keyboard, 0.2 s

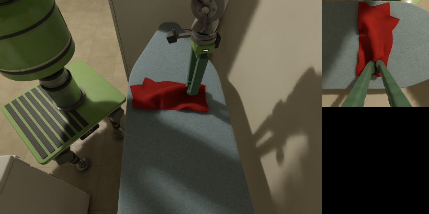R 109 548 442, -1 100 1, -17 -1 99, 2. Camera 1474, -1 84 54, 100 1 0

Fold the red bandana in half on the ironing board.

> f7 s10 q1 x2
